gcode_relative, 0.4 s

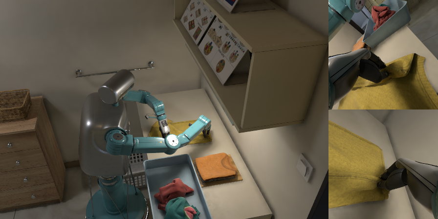R 669 28 29, 0 -1 -100, 57 82 -1, 0, tips 15 39 125, 21 50 125, 4 49 125. L 395 39 33, 0 0 -100, -33 95 0, 0, tips 16 -42 122, 21 -57 125, 4 -57 124. Base. Camera 183 -1419 1378, 12 79 -60, 99 -17 -3

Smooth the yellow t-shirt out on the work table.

T2 G91 G1 X0.0 Y-2.3 Z0.0 A-0.3 B-0.4 C4.2 S0.0
